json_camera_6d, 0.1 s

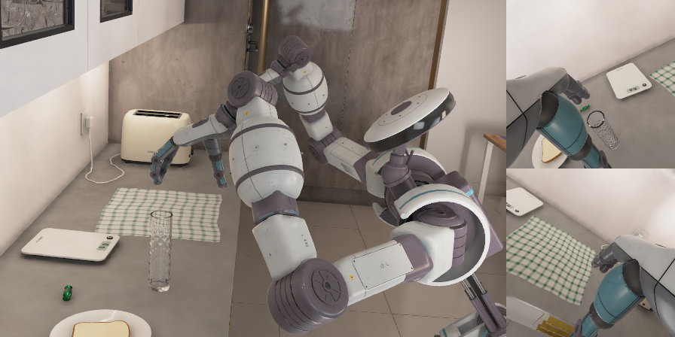R -1 -159 2065, -8 96 28, -100 -8 2, 119, tips 21 -13 152, 30 130 154, 6 130 155. L -143 21 1468, -12 90 43, 99 11 5, 119, tips 21 14 152, 30 -130 154, 6 -130 154. Camera 726, 7 -96 -28
{"right": {"position": [-0.001, -0.159, 2.065], "rotation": [-0.039, 0.278, -0.960, -0.996, -0.083, 0.016], "gripper": 0.119, "thumb": [0.021, -0.013, 0.152], "index": [0.030, 0.130, 0.154], "middle": [0.006, 0.130, 0.155]}, "left": {"position": [-0.143, 0.021, 1.468], "rotation": [0.005, -0.429, 0.904, 0.993, 0.108, 0.046], "gripper": 0.119, "thumb": [0.021, 0.014, 0.152], "index": [0.030, -0.130, 0.154], "middle": [0.006, -0.130, 0.154]}}

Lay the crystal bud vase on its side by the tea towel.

{"right": {"position": [-0.001, -0.159, 2.065], "rotation": [-0.039, 0.279, -0.959, -0.996, -0.083, 0.016], "gripper": 0.119, "thumb": [0.021, -0.013, 0.152], "index": [0.030, 0.130, 0.154], "middle": [0.006, 0.130, 0.155]}, "left": {"position": [-0.144, 0.029, 1.457], "rotation": [-0.015, -0.519, 0.855, 0.988, 0.126, 0.094], "gripper": 0.119, "thumb": [0.021, 0.014, 0.152], "index": [0.030, -0.130, 0.154], "middle": [0.006, -0.130, 0.154]}}
